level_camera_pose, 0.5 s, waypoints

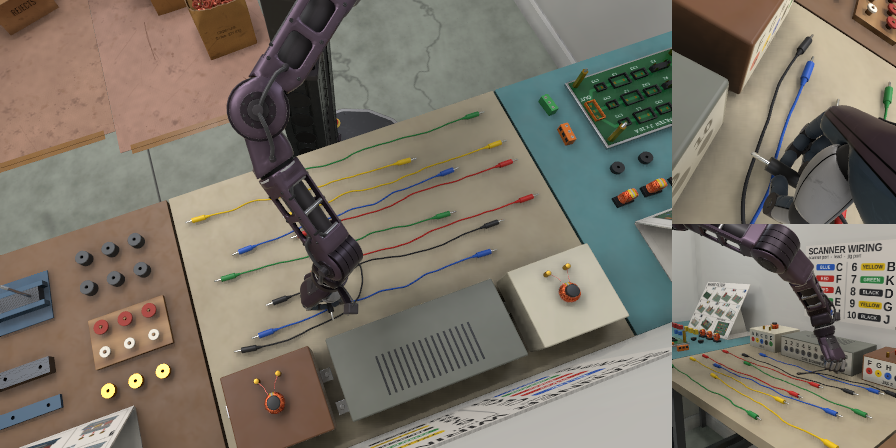R -55 934 182, 37 93 -8, -92 35 -16, 2, tips 14 28 90, 15 48 92, 5 36 56, -9 34 50, -18 34 46. Base. Camera 965, -5 93 36, 100 5 0
R486734296537593492408535484002t500500500i500500500m500500500r500500500l500500500 B500500500

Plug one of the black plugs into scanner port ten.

R489734291545589496413543475001t500503499i500497499l500500499
